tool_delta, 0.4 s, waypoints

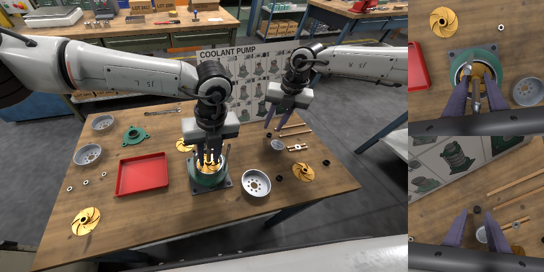R 265 437 412, 0 100 0, 94 0 -35, 36. L 14 410 247, 0 100 0, 98 0 20, 32. Base. Head -7 50. Camera 495, 0 77 64, 100 0 0

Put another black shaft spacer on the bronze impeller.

R500500500 L501496392 B500500500
